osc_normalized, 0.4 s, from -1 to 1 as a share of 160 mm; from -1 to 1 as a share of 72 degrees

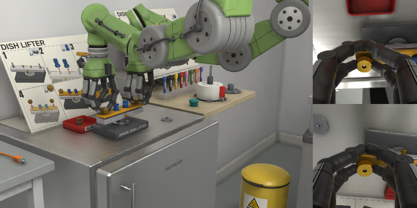R 490 -115 90, 0 0 -100, -4 100 0, 0, tips 18 -4 146, 18 7 146, -18 18 146, -18 -18 146. L 540 25 91, 0 0 -100, -17 -99 0, 0, tips 19 4 145, 18 -5 146, -18 -17 146, -18 16 146. Base. Camera -214 927 422, 51 -82 -27, -85 -53 1

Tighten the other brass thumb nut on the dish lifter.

[0.000, 0.000, 0.000, 0.000, 0.000, 0.000, 0.99, 0.000, 0.000, 0.000, 0.000, 0.000, 0.000, 0.000, 0.000, 0.000, 0.000, 0.000, 0.000, -0.001, -0.004, 0.000, 0.003, -0.001, -0.030, 1.00, 0.000, 0.000, 0.000, 0.000, 0.000, 0.000, 0.000, 0.000, 0.000, 0.000, 0.000, 0.000, 0.000, 0.000, 0.000]
